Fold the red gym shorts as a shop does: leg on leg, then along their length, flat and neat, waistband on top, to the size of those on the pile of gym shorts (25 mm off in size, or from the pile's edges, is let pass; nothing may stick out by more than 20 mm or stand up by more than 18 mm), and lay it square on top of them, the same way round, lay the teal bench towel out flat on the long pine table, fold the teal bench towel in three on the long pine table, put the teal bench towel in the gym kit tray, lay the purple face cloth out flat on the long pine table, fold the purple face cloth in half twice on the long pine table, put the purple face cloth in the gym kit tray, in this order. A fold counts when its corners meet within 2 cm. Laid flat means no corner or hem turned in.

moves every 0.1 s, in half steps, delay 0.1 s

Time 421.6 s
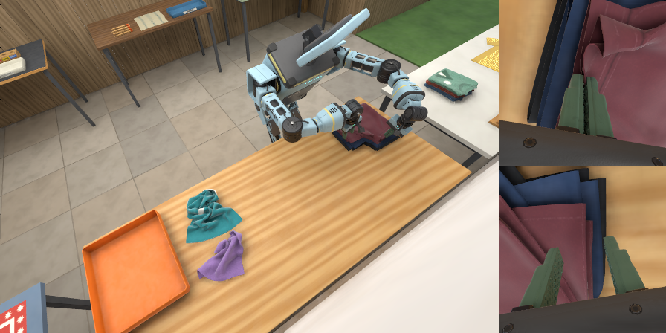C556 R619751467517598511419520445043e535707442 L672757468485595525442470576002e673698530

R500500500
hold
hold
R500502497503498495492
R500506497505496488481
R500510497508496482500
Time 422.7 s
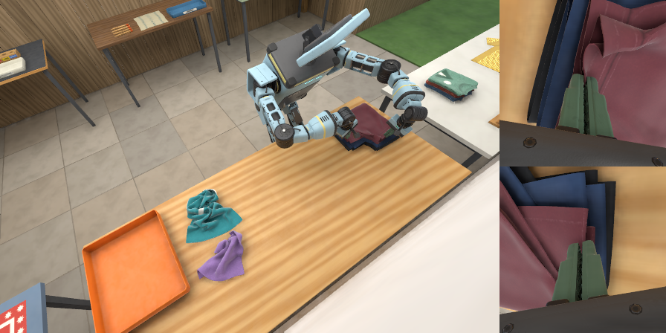C556 R619756467536591522428542445000e524717439 L672757468485595525442470576002e673698530

R504518502505498490500
R503520503
R503520503
R501516502
R501510502
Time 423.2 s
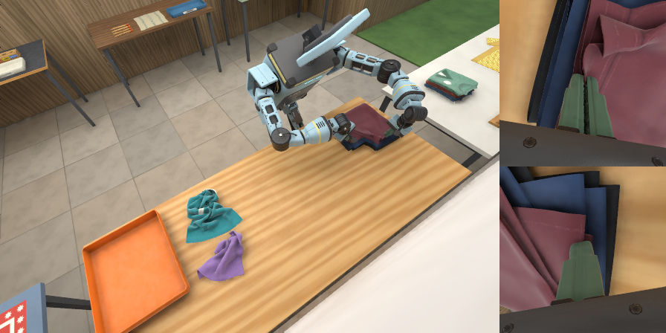C556 R620760467541588525431548446000e522721440 L672757468485595525442470576002e673698530

R501510502
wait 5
R501506502
R501504502
hold
R501502502
R502502499
R500504497
R500504494
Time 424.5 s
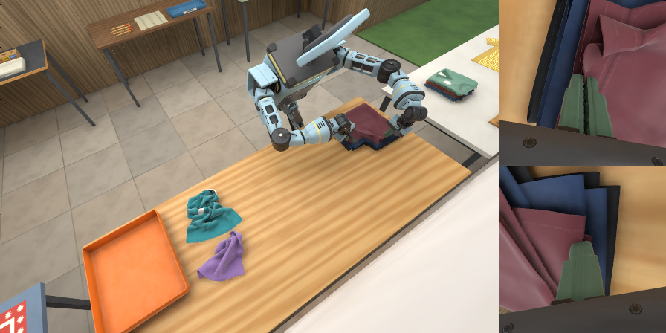C556 R620760467541588525431548446000e522721440 L672757468485595525442470576002e673698530

R501504492
R502506490
R502506487
R504506483e499494498
R504504480
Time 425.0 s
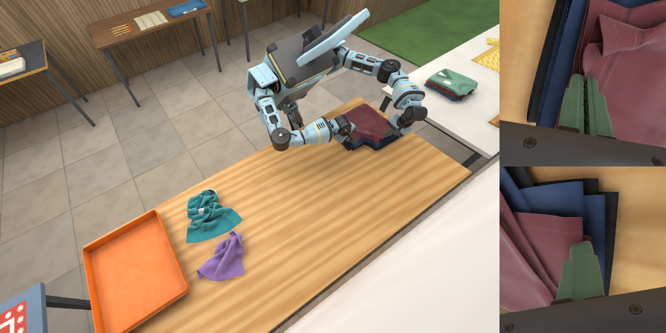C556 R620760465541588526431548446000e522721440 L672757468485596525442470576002e673698531

R504504480
R504504483
R505504485
R504502486
R502502490
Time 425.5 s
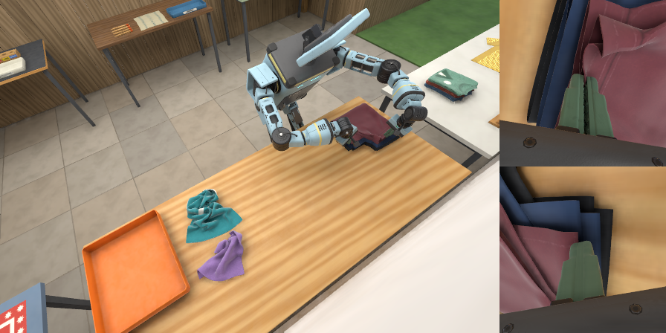C556 R621761461541588526431548446000e522720440 L672757468485595525442470576002e673698530

hold
hold
hold
R498492501500500500514
R498482504500500500515
R499480508497500503500
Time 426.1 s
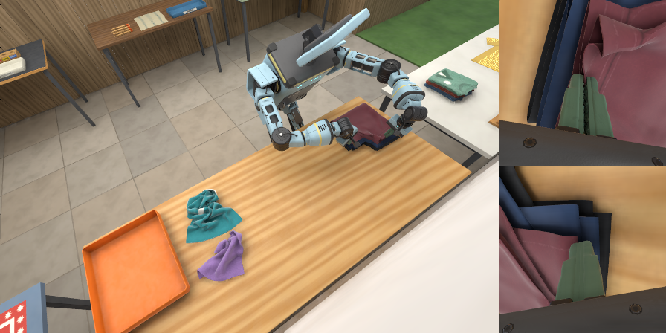C556 R621760461541588525431548446012e522720439 L672757468485595525442470576002e673698530

R498484513494500508513
R500488516489500518500
R501494520486500523513
R503496521484500524500
R500500516484500524500
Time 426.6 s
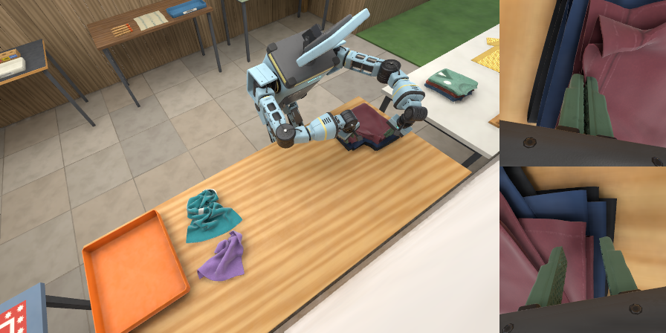C556 R621756465528594517425533442041e532713441 L672757468485595525442470576002e673698530

R499508508490500516500
R498518504497500508500
R500524500
R502524499500500500504e501506502
R500516500
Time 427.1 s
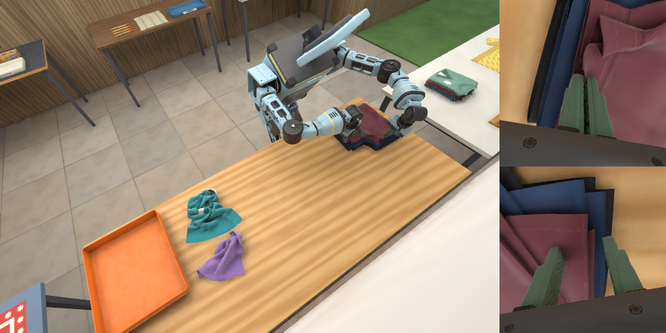C556 R621760467518598512422522441041e536712443 L672757468485595525442470576002e673698530

R500508500500500500497
hold
R500506500
hold
hold
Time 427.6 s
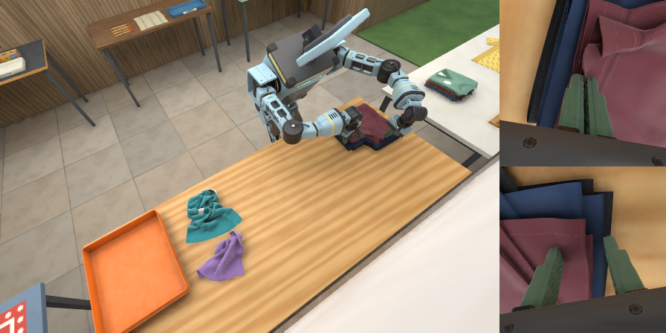C556 R621761466518598511422521441042e536712443 L672757468485595525442470576002e673698530

hold
R504504502502500496494
R507504505505500493488
R509504508506500492500
R509504508506500492493
R509506508508498491500
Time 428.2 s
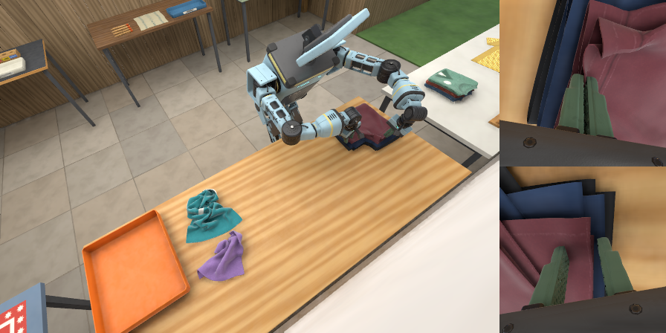C556 R622761467523596514423526442025e535713442 L672757468485595525442470576002e673698530

R507506508508498488490
R507506508508500488490
R504506502508500488493
R505506503508500488500
R503506500506500489494
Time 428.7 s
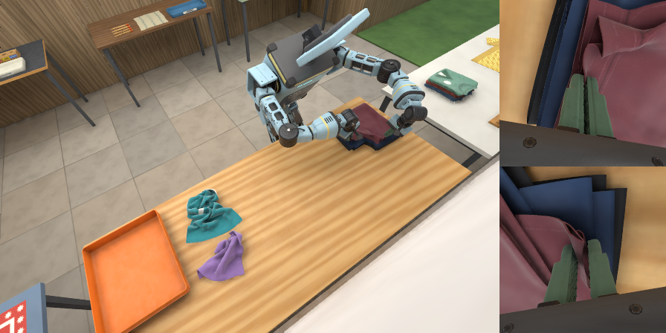C556 R623760468533592520427538444012e530717441 L672757468485595525442470576002e673698531

R504506502506500492500
R503506500503500495500
hold
R502506499
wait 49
R502502496
R500498494
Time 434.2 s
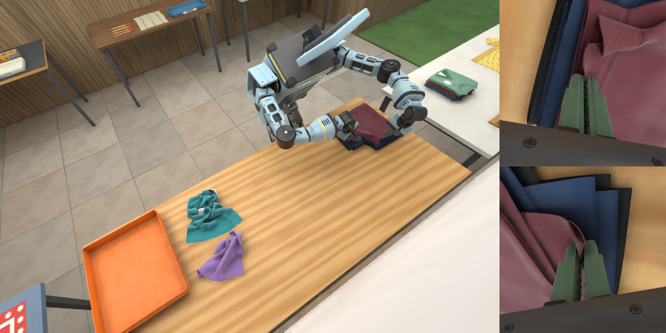C556 R623760469537590523429543444005e528719441 L672757468485595525442470576002e673698530

R500496494
R499498493
R499498490
R498498489
R499498487
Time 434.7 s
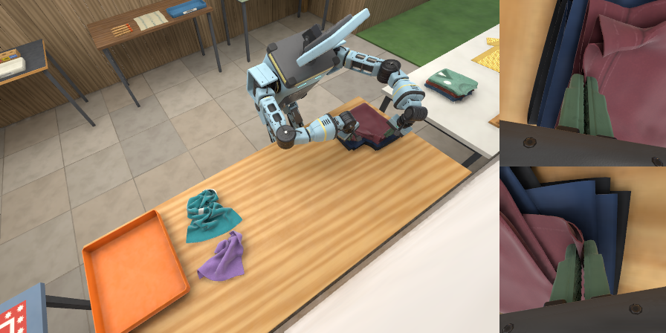C556 R623759467537590523429543444005e528718441 L672757468484595525442470576002e673698531

R501498486
R500498484
R501500483
R501502480
R501502480
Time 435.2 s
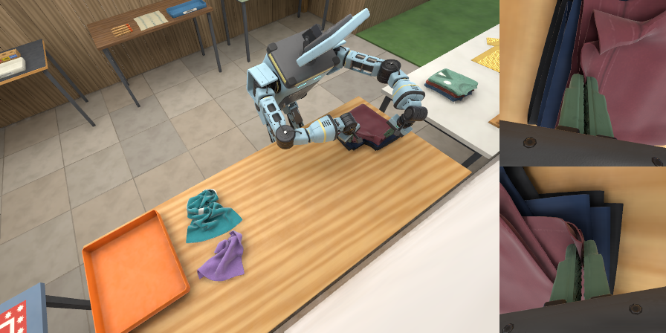C556 R624759463537590523429543445005e527718441 L672757468485595525442470576002e673698530

R500502482
R501500483
R501500483
R502500485
R501500492
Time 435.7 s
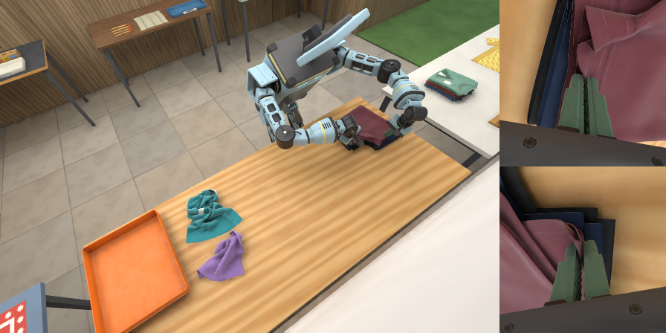C556 R624759459537590523429543444005e527718441 L672757468485595525442470576002e673698530

hold
R499500498
hold
hold
R501500502502502499500 L500500497
R501500504e499494498 L502500496
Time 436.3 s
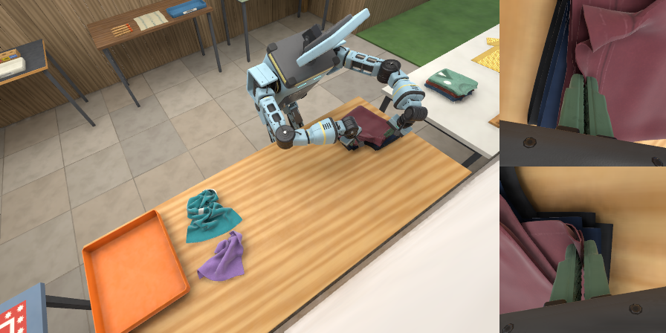C556 R624759458537590523429544445005e527718441 L672757468484595525442470576002e673698530

R501502507501504502500 L503500495
R501502507501504502500 L502500493
R502500509501504502500 L502500493
R504500507501506502500 L503500495
R504500510501506502500 L503500495
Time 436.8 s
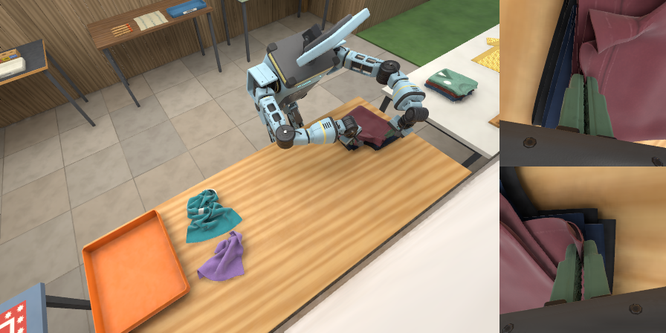C556 R624759460537590523426543448005e528717441 L673757466484595525442470576002e672698528

R504500510503504500500 L503500495
R502500509503504500500 L502500493
R502500506501504502500 L502502493
R502502506501504502500 L503502495
R504502505
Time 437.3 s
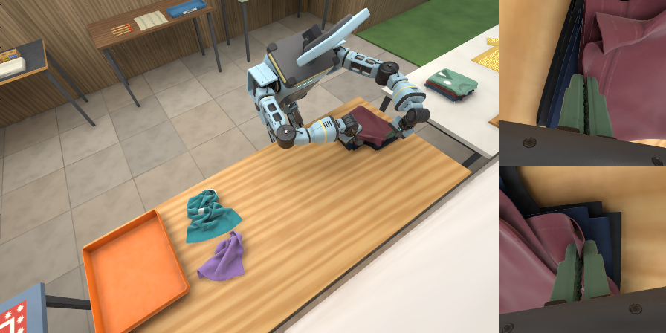C556 R625759462537590523424544452005e528717441 L674757465484595525442470576002e670699527

R503502503501502502500
R501500502
hold
hold
R498502494 L498502504
R495502488 L495502510
